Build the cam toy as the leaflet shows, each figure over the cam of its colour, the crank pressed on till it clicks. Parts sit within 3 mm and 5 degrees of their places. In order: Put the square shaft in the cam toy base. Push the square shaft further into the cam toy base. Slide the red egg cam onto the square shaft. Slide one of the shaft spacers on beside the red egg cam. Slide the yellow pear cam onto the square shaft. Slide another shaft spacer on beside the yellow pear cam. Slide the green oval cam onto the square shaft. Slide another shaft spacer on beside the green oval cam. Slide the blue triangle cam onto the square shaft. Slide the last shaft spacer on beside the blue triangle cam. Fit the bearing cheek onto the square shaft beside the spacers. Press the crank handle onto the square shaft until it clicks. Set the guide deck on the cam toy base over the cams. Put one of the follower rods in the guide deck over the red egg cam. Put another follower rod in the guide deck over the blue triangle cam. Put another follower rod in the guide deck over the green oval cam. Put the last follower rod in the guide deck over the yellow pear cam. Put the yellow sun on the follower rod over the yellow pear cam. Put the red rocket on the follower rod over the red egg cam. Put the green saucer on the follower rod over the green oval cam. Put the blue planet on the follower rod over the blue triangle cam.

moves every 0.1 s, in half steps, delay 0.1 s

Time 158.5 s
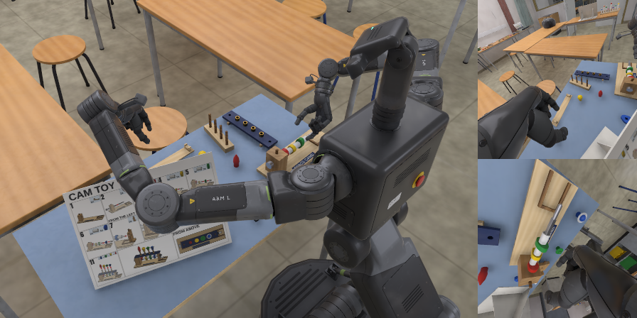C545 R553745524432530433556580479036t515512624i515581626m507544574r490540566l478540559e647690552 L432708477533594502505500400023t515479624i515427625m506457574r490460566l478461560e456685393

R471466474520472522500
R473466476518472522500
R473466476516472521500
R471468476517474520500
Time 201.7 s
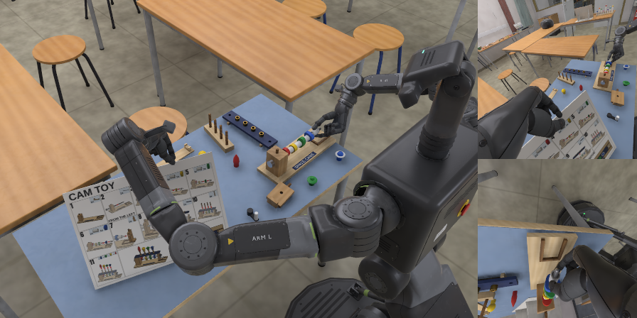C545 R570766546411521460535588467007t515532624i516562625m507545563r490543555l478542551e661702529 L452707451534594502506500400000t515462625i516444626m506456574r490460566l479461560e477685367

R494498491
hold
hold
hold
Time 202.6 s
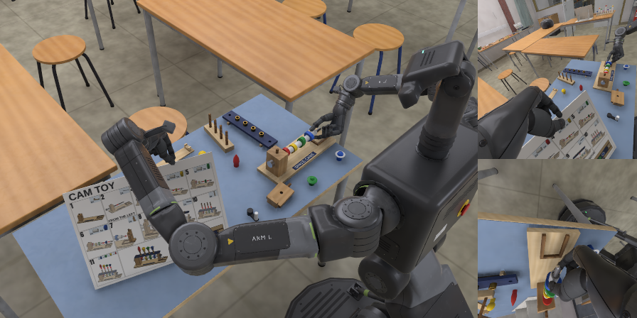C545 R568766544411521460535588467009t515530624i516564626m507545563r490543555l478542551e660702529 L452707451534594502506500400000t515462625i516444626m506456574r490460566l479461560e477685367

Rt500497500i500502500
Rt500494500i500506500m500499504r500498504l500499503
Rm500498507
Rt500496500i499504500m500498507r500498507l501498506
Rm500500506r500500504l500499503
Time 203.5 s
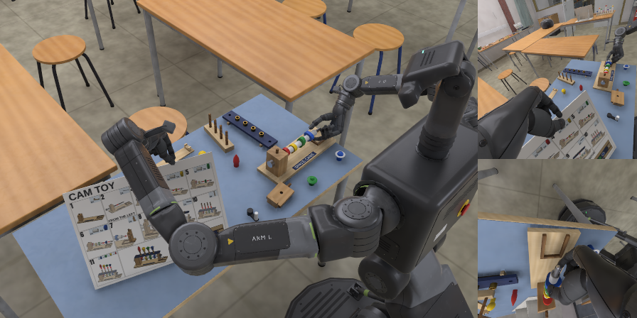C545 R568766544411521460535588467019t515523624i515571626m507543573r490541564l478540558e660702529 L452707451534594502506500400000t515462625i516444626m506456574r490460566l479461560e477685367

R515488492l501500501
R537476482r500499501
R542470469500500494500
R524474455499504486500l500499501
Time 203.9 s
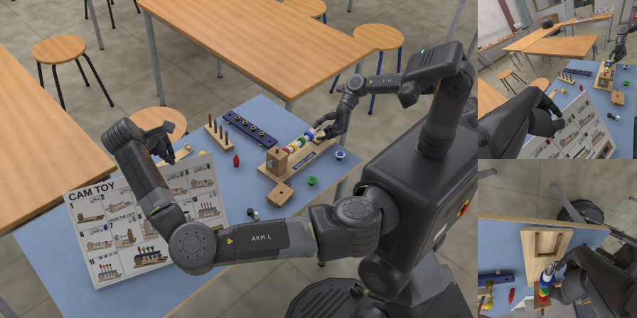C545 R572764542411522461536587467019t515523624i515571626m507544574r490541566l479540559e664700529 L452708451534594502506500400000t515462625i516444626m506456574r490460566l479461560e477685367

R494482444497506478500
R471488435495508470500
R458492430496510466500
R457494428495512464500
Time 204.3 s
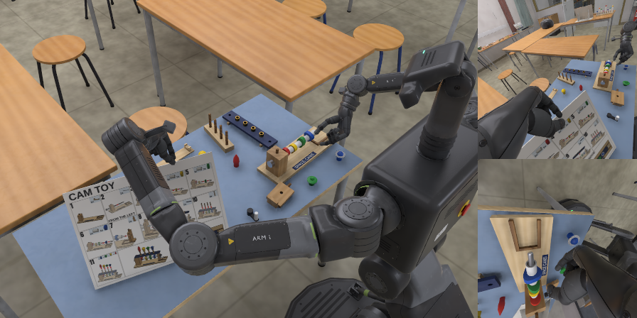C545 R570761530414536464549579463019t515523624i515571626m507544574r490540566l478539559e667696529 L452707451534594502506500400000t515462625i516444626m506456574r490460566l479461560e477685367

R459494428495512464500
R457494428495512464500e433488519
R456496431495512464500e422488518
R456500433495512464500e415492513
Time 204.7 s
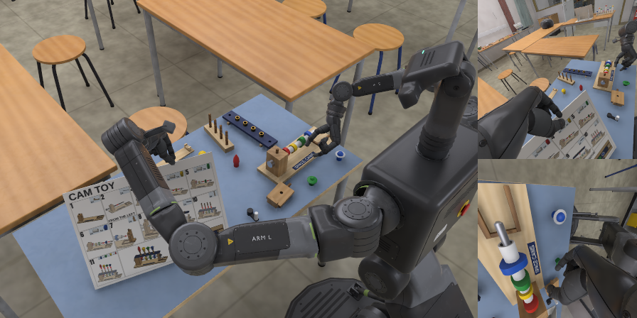C545 R561761516423556470564563456019t515523624i515571626m507544574r490540566l478539559e656694532 L452707451534594502506500400000t515462625i516444626m506456574r490460566l479461560e477685367

R454502433495512464500
R453504436495510464500
R451506436496512466500
R449510437495512464500
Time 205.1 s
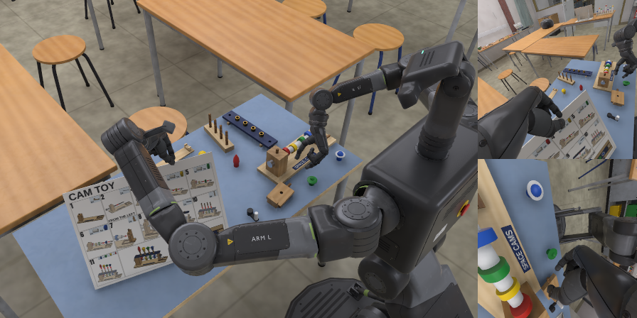C545 R551763502438574473574544449019t515523624i515571626m507544574r490540566l478539559e637693534 L452707451534594502506500400000t515462625i516444626m506456574r490460566l479461560e477685367

R447512437493512465500
R446512439494512467500
R446512441496512466500
R445514444495512464500
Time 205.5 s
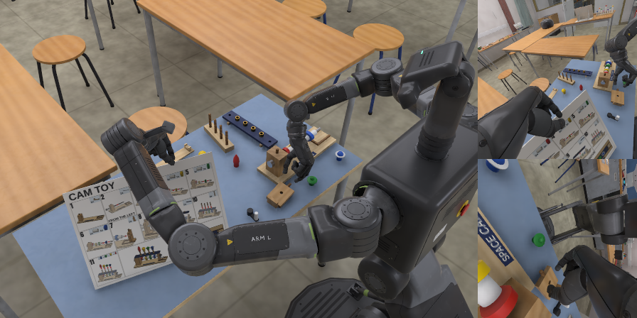C545 R540766490456586475577522441019t515523624i515571626m507544574r490540566l478539559e615695530 L452708451534594502506500400000t515462625i516444626m506456574r490460566l479461560e477685367

R458512457497508472500
R480506476
R499500494500502498500
hold
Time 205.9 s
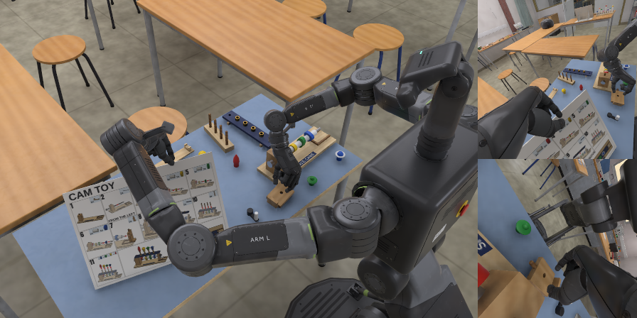C545 R533769482470592475577508437019t515523624i515571626m507544574r490540566l478539559e598698521 L452708451534594502506500400000t515462625i516444626m506456574r490460566l479461560e477685367

hold
R500508498500498502500t500498500i500502500
R499518496502498501500t500492500i500508500
R501526496504500501500t500487500i500513500
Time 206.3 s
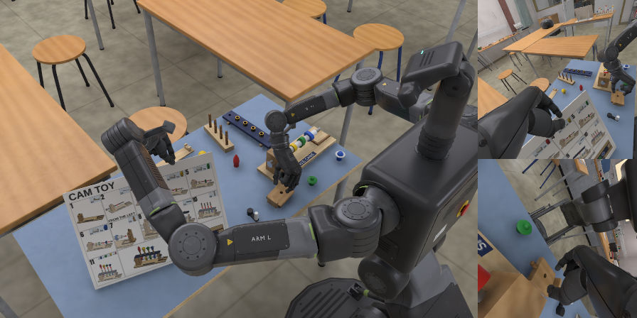C545 R533770482469592475577509437021t515522624i515572626m507544574r490540566l478539559e598698521 L452707451534594502506500400000t515462625i516444626m506456574r490460566l479461560e477685367

R501530498505500503500t500483500i500516499
R502534500t500486500i500513499
R500536500i500508500
R500524500
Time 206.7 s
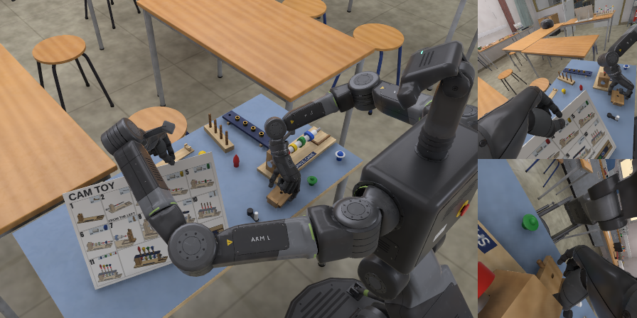C545 R533777482468592477577511437047t515504624i515590625m507544574r490540566l478539559e597701520 L452707451534594502506500400000t515462625i516444626m506456574r490460566l479461560e477685367

hold
hold
R504498499i500499500
hold
Rt500506500i500496500
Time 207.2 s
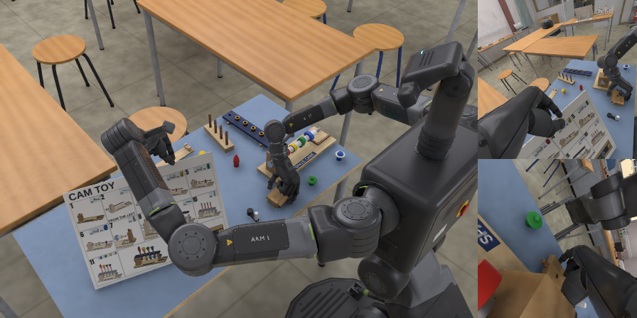C545 R532779482468592477577511437050t515502624i515591626m507544574r490540566l478539559e597703519 L452708451534594502506500400000t515462625i516444626m506456574r490460566l479461560e477685367

R503496497t500511500i500491500
Rt500505500i500496500
R504496499t501518499i502482499m500500498r500500498l501501498
Rt502533493i503467493m500500497r500500497l501500497
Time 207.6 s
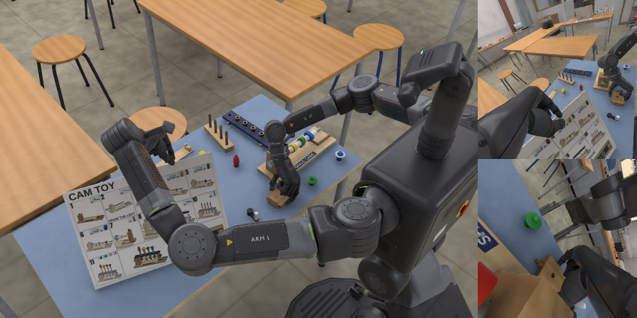C545 R533779481468592477577511437039t515510624i515585626m507544574r490540566l478539559e597703519 L452708451534594502506500400000t515462625i516444626m506456574r490460566l479461560e477685367

Rt500501500i500498500m500500501r500500501l500500501
Rt501509499i501488499m500499500r500501500l500500501
R500498502t502516497i502482497m500500497r500500497l500501498
R500490502t502510498i502487498m500500497r500500497
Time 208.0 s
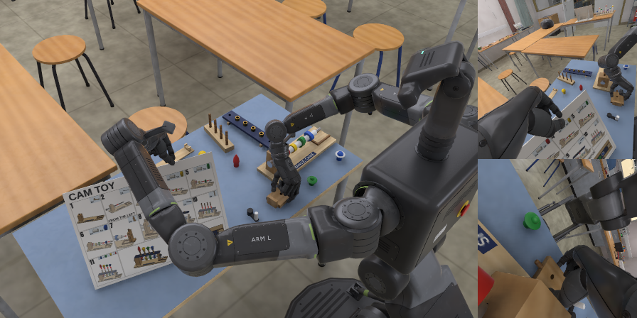C545 R533779481468592477577511437029t514517624i515579626m507543573r490541565l479539559e597703519 L452707451534594502506500400000t515462625i516444626m506456574r490460566l479461560e477685367

R500476502t502511498i502486498m500500497r500500497
R502462501t500507499i501490499m500500497r500500497l501501498e498474507
R504450501t499491502i499507501m499500504r500500502l500500502
R504456499t499487502i498513502
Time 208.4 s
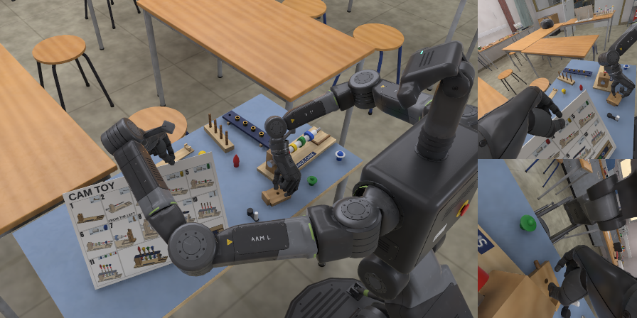C545 R533773481468592477577511437015t515526623i516568624m507544568r490540561l479540555e597700520 L452707451534594502506500400000t515462625i516444626m506456574r490460566l479461560e477685367

Ri499510501m500500505
Rr500500502l500500502
R502498500r500500502
Rr500500502
Rt500498500i500501500l500499501
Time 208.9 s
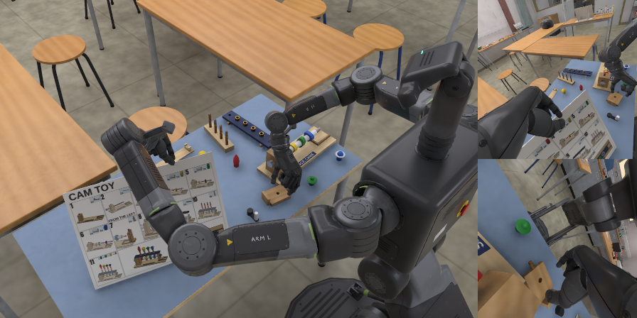C545 R533769481468592477577511437033t515514624i515580626m506543574r490540565l478540559e598697521 L452708451534594502506500400000t515462625i516444626m506456574r490460566l479461560e477685367

Rt500493500i500507500
R500496502500500498500t500489500i500511500
Rl501500500
hold
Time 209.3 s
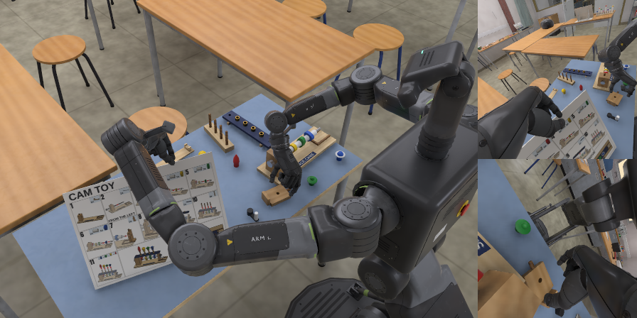C545 R533769481469592477577510437046t514505625i515589626m506543574r490540566l478539560e598697521 L452707451534594502506500400000t515462625i516444626m506456574r490460566l479461560e477685367

hold
hold
hold
R499488461
R497476422
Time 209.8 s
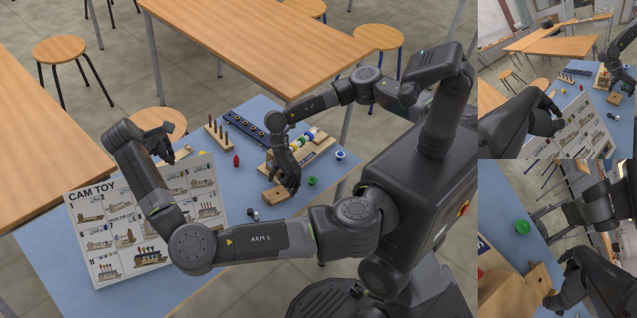C545 R533769481469592477577510437050t515502624i515591626m506543574r490540566l479539560e597697521 L452708451534594502506500400000t515462625i516444626m506456574r490460566l479461560e477685367

R496466400
R497466406
R500478442
R503492479
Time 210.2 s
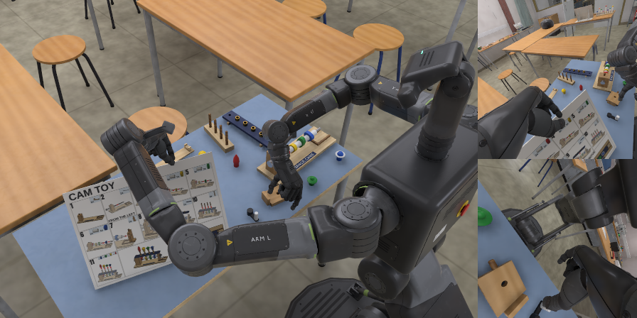C545 R531763462469592477577510437050t515502624i515591626m506543574r490540566l479539560e592694518 L452707451534594502506500400000t515462625i516444626m506456574r490460566l479461560e477685367

hold
hold
hold
R499486461
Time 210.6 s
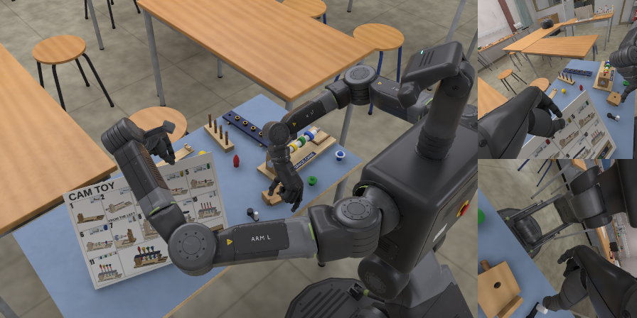C545 R531763461469592477577510437050t515502624i515591626m506543574r490540566l479539560e592694518 L452708451534594502506500400000t515462625i516444626m506456574r490460566l479461560e477685367

R497472420
R496466402
R494468411
R499480447
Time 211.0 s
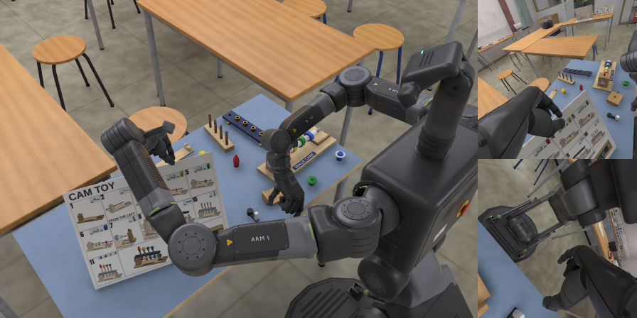C545 R530758446469592477577510437050t515502624i515591626m506543574r490540566l479539560e586692514 L452707451534594502506500400000t515462625i516444626m506456574r490460566l479461560e477685367

R501490481
hold
hold
hold
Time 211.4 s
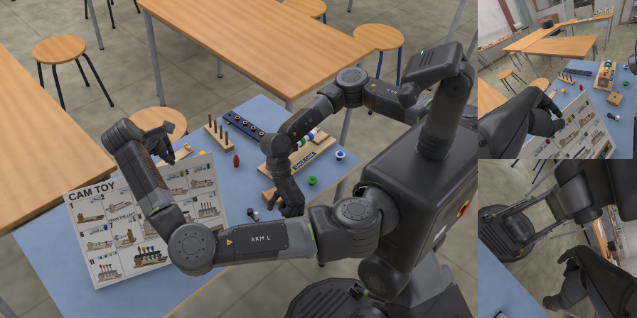C545 R530756442469592477577510437050t515502624i515591626m506543574r490540566l479539560e583691511 L452708451534594502506500400000t515462625i516444626m506456574r490460566l479461560e477685367

R501512535500510494500t500499500i500501500
R498524573503520489500
R497532596504524484500
R495532596504524484500
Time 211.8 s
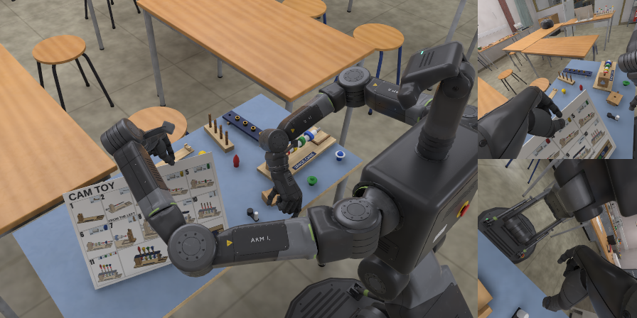C545 R529760451472594481571507430051t515501624i515592626m506543574r490540566l479539560e586692513 L452708451534594502506500400000t515462625i516444626m506456574r490460566l479461560e477685367

R495534596504524484500
R497534596504526484500
R497532594505526486500
R497530587505524486500
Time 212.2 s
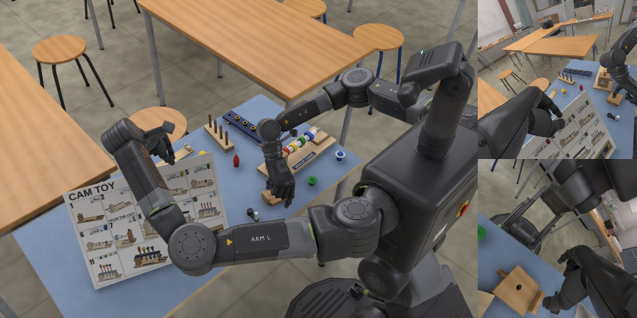C545 R528767472481597488558501419051t515501624i515592626m506543574r490540566l479539560e590695516 L452708451534594502506500400000t515462625i516444626m506456574r490460566l479461560e477685367

R500518558
R501506520501504498500
R500498502
hold
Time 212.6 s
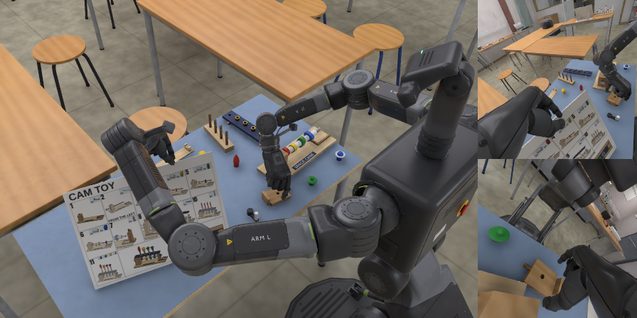C545 R528771482485598490551499414051t515501624i515592626m506543574r490540566l479539560e591697517 L452708451534594502506500400000t515462625i516444626m506456574r490460566l479461560e477685367

hold
R502524500
R501546498500502500500
R503550497
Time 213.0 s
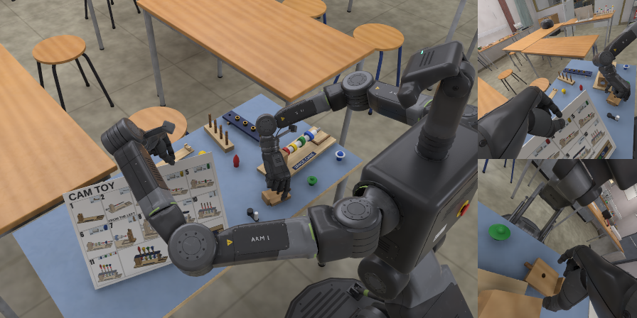C545 R528774482485598491551500414051t515501624i515592626m506543574r490540566l479539560e591698516 L452707451534594502506500400000t515462625i516444626m506456574r490460566l479461560e477685367

R502534500
R502518500
hold
hold
